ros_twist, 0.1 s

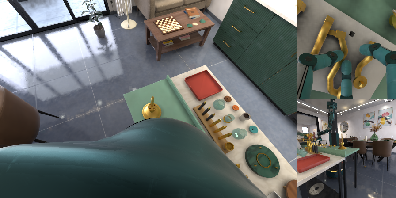R 46 -344 809, 14 -29 -95, -78 -62 7, 25, tips 0 -15 151, 30 17 153, -11 6 152. Base. Camera 91 18 1701, 44 13 -89, 28 -96 0

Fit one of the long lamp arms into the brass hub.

twist: {linear: {x: 0.000, y: 0.000, z: 0.000}, angular: {x: 0.00, y: 0.00, z: 0.00}}
gripper: {position: 0.009}
thumb: {thumb_x: 0.000, thumb_y: 0.051, thumb_z: -0.005}
index: {index_x: 0.000, index_y: 0.000, index_z: 0.000}
middle: {middle_x: 0.000, middle_y: 0.000, middle_z: 0.000}
cmd_vel: {linear: {x: 0.000, y: 0.000}, angular: {z: 0.00}}
